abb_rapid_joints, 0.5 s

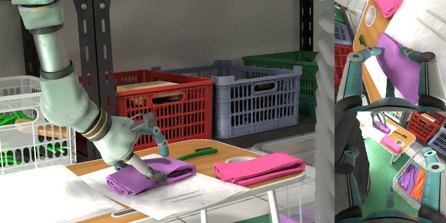R joints 10 43 -42 115 95 -48 67, 356 -53 457, 18 87 -46, 91 -32 -25, 142, tips 0 -82 147, 71 41 147, -71 41 147. L joints 30 66 -101 66 26 43 77, 362 457 295, 59 -49 -64, -79 -51 -33, 49, tips 0 33 147, 28 -16 147, -28 -16 147. Torso joints 30. Camera -608 178 594, 95 24 -19, 24 -97 -5
T_ROB_R: MoveAbsJ [9.8,42.6,-41.6,114.9,95.3,-48.5,66.7], vmax, fine, tool0;
T_ROB_R: g_MoveTo 142.1;
T_ROB_R: Set_thumb [0.0,-81.8,146.7];
T_ROB_R: Set_index [70.7,40.7,146.7];
T_ROB_R: Set_middle [-70.7,40.7,146.7];
T_ROB_L: MoveAbsJ [30.4,66.3,-100.7,65.8,25.5,42.7,76.8], vmax, fine, tool0;
T_ROB_L: g_MoveTo 49.2;
T_ROB_L: Set_thumb [0.0,33.2,146.7];
T_ROB_L: Set_index [27.8,-16.1,146.6];
T_ROB_L: Set_middle [-28.2,-16.1,146.5];
Set_torso [30.0];

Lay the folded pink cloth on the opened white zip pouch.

T_ROB_L: MoveAbsJ [30.8,66.5,-100.7,66.3,25.5,42.2,77.1], vmax, fine, tool0;
T_ROB_L: g_MoveTo 80.0;
T_ROB_L: Set_thumb [0.0,47.7,146.5];
T_ROB_L: Set_index [41.7,-23.7,146.6];
T_ROB_L: Set_middle [-41.9,-24.6,146.2];
